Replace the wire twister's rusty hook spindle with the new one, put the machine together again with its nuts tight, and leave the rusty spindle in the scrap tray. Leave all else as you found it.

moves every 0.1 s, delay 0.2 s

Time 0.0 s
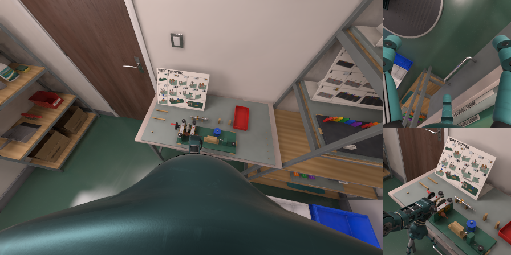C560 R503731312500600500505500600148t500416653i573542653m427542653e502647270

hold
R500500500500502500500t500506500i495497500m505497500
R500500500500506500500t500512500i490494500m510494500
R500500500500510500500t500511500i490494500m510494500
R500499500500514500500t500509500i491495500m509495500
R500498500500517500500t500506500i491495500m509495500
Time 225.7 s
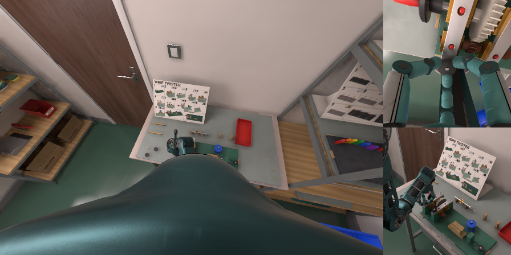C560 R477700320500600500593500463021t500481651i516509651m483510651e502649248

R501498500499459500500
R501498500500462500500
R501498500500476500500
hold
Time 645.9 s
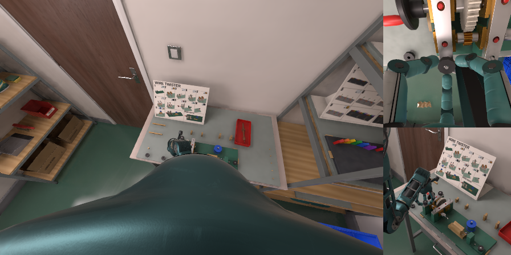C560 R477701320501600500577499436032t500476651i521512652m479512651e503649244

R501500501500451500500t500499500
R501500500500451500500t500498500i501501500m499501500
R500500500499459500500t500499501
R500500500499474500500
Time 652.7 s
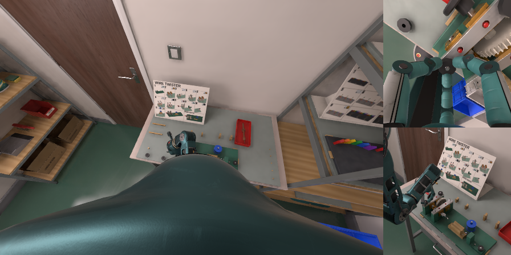C560 R477702320500600499600500493021t500482650i516509651m483510650e501649254

R501499499500542500500
R501499498501542500500
R501499498501539500500
R500499499501525500500
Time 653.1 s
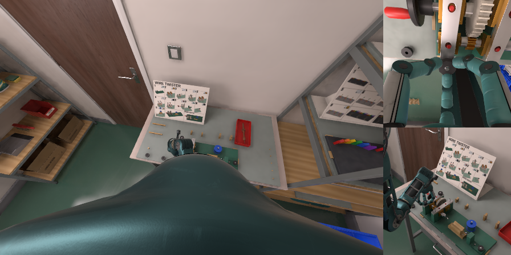C560 R477702320500600499576499435021t500482650i516509651m483510651e503649244

hold
hold
hold
hold
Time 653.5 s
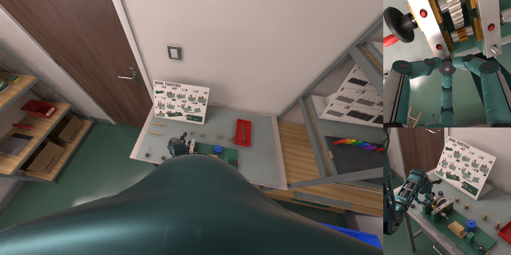C560 R477702320500600500547500412021t500482650i516509651m483510651e504649241

Rt500516492i478488487m522487486
Rt500499500i499500500m501500500
Ri501500500m499500500
Rt500499500i501500500m499501500
Rt500499499i501500499
Rm499501499
Rt500499499
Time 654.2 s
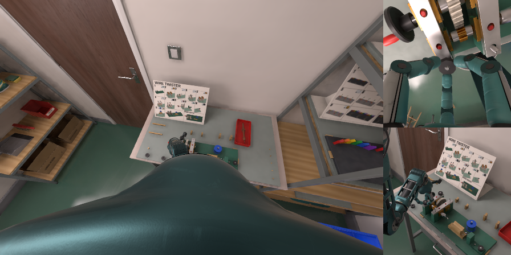C560 R477701320500600500547500412027t500479650i519511651m481511651e504649241

hold
R501500499500489500500
R501501499499470500500m500500501
R500501500499456500500t500501500
R500500500500451500500
R500499501501450500500t500502500
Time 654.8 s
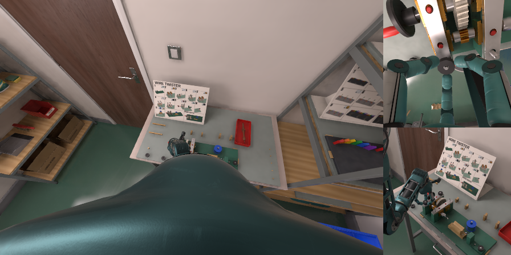C560 R477702320500600500564500423029t500477650i519511651m480512650e503649242

R500500501500450500500
R500500500499450500500
R501500500499451500500
R501499500500459500500
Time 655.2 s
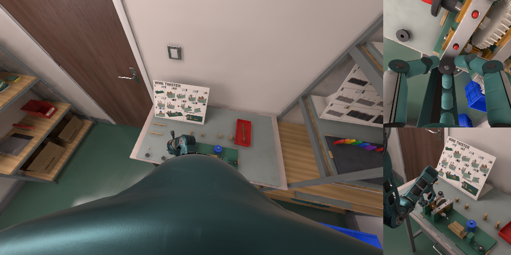C560 R477702320500600501599500487029t500478650i519511651m480512651e501649252

R500499500499474500500
R500500500499487500500
hold
hold
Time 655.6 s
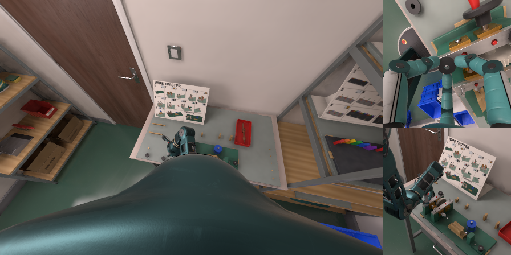C560 R477701320500600500590500544028t500478650i520511651m480512651e500649262

hold
Rt500496502i503502502m502499501
hold
R500500500500509500500m503499501
R500499500500526500500m504498500
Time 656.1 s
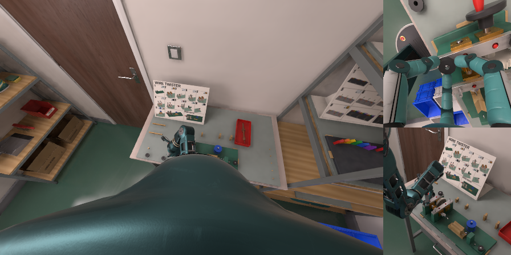C560 R477702320500600500588500547029t500477651i520512651m480511652e500648263

R500499500500538500500t500506498i491495497m508496497
R500500499500541500500t500521491i474485485m524486484
R499500500501542500500t500532481i462478470m537479468
R499499500501542500500t500533479i463479468m539478464
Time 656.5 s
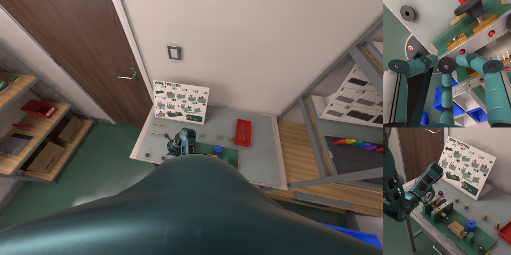C560 R477701320500600499599500516029t500475652i521512652m482510653e501649257

R499498501501542500500m538478465
R498498501501542500500i465480470m537478466
R499499501501542500500
R499499501501542500500
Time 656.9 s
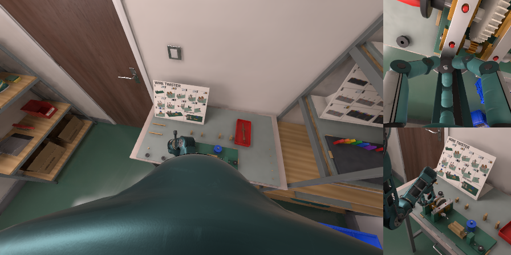C560 R477702320500600499589499455021t500479651i515509650m485509651e502649247

R499498502501532499500
R499498502501515500500
R500498502501504500500
hold
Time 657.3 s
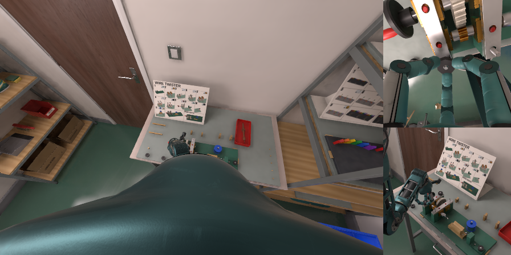C560 R477702320500600499551500414021t500479651i515509650m485509651e504649242

hold
Rt500517491i480488487m521487486
Rt500499500i499500500m501500500
Ri501500500m499500500
Rt500499500i501501500m499500500
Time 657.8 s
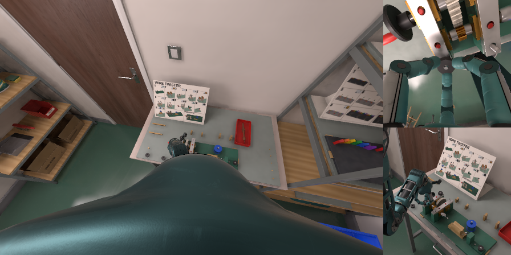C560 R477702320500600500547500412021t500479651i516509650m485509651e504649241

Rt500499499i501500499m500500499
Rt500498500m500500499
Rt500499500
Rt500501500
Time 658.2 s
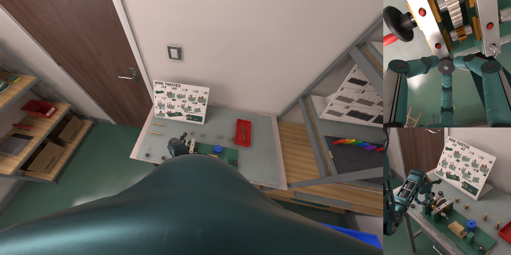C560 R477701320500600501547501412027t500477651i518510651m481511652e504649241

Rm502499499
Rm503498499
R500501500499489500500m503498498
R500501500499470500500
R500500500500456500500
R500500501500451500500m502499499
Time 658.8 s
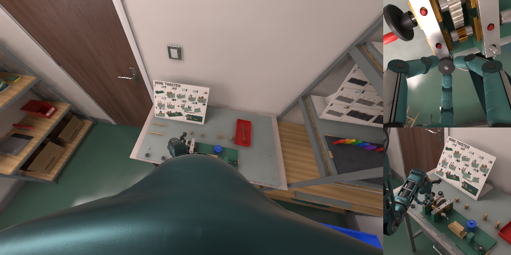C560 R477701320500600500553500415027t500477650i518511650m482511651e504649242

R500500501500450500500t500501500
R501500501500450500500
R501500501500450500500m502499500
R500500501499450500500
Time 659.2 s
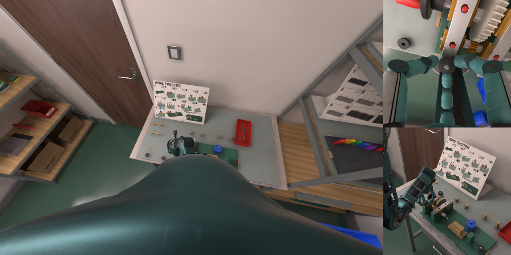C560 R477702320500600500595500468027t500477651i519511650m482510650e502649249

R500500501499459500500i498499500
R500500501499474500500
R500500500499487500500
Ri498499499
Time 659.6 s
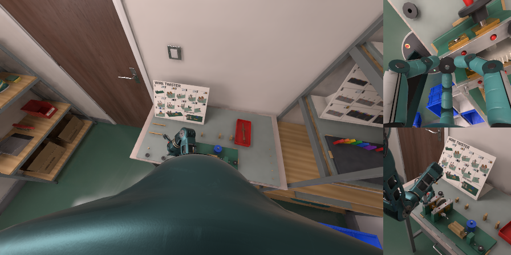C560 R477701320500600501593500537027t500477651i519511650m482510651e500649260

R500501500
R500501500500500499500
Rt500501502i503502502m498501501
Rm497502501
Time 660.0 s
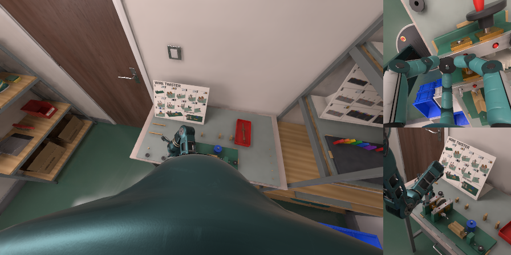C560 R477701320499600500588501547026t500477651i519511651m482510651e500648263

R500500500500510500500t500502501
R500500500500526500500t500504498i495497498m505497498
R500500500500538500500t500517491i478487488m522487488
R501500500500542500500t500529482i464479473m536479473
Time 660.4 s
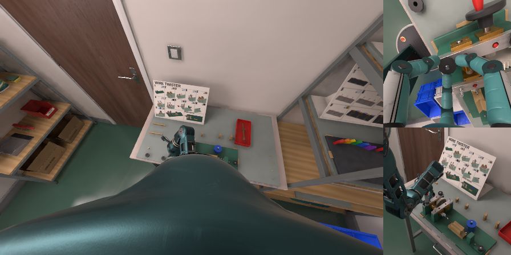C560 R477702320500600500591500542030t500478653i521512652m480512652e500649262

R501500500501542500500t500534477i461477466m538478466
R501499500501542500500t500533478i462478467m537478467
R501499500500542500500t500532479
R501499500500542500500
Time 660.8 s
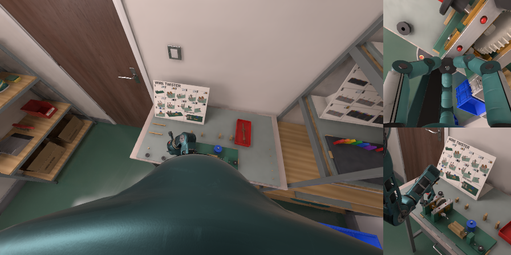C560 R477702320500600500599500484022t500481651i517510651m484509650e502649252

R501499500501541499500
R501499499501542499500
R501499499501532500500
R501499499501516500500
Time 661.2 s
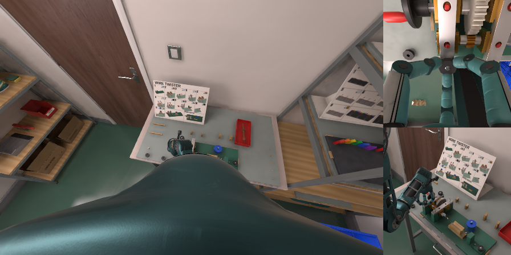C560 R477702320500600499571499430021t500481650i517510650m484509650e503649243

hold
hold
hold
Rt500517492i479487487m522487487
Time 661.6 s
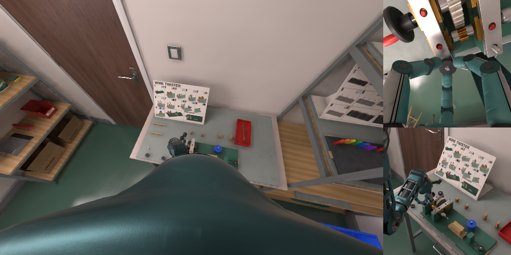C560 R477702320500600500547500412021t500481650i517510650m484509650e504649241

Rt500500501i499500500m501500500
Rt500499500i501500500m499500500
Rt500499500i501500500m499501500
Rt500499498i501500499m499500499
Rt500499499
Ri501501499m499500499
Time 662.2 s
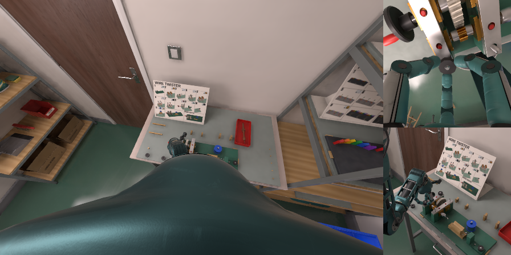C560 R477702320500600500547500412027t500478651i519511651m481511651e504649241

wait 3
R500500500500489500500
R500500500499469500500
R500500500499455500500t500501499
R500500500500451500500
